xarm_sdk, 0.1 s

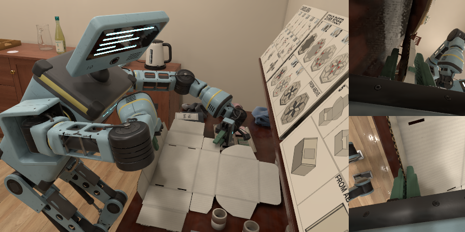R 359 -2 104, 28 23 -93, 96 -7 27, 3. L 583 122 78, -37 -90 -22, 0 -24 97, 30. Base. Camera 609 -874 669, -18 88 -43, 98 22 4
right.set_servo_cartesian([358.7, -2.3, 104.1, 163.9, -14.0, 90.1])
right.set_gripper_position(20)
left.set_servo_cartesian([583.0, 122.0, 78.1, 103.0, 5.1, -21.2])
left.set_gripper_position(230)
base.move(0.0, 0.0, 0.0)

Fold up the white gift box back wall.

right.set_servo_cartesian([358.7, -2.2, 104.1, 164.0, -14.2, 90.1])
right.set_gripper_position(0)
left.set_servo_cartesian([582.7, 100.9, 73.3, 103.1, 5.1, -21.1])
base.move(-0.1, 0.0, 0.0)
